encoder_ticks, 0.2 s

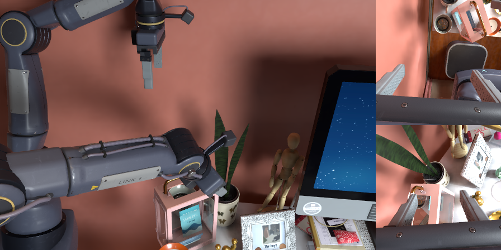R joints -43 46 -7 72 12 42 -10, 521 197 1027, 24 56 -79, 66 -69 -29, 70. L joints 7 2 5 65 -22 111 -10, 358 370 1212, 0 0 -100, 0 -100 0, 110. Torso joints 455. Camera 539 -419 1597, -10 82 -56, 99 12 0
1562,2567,1966,2868,2185,2529,1936,70,2128,2067,2109,2787,1801,3315,1934,110,455

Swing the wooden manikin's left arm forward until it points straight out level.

1541,2562,1944,2919,2146,2405,1913,70,2128,2067,2109,2787,1801,3315,1934,110,455
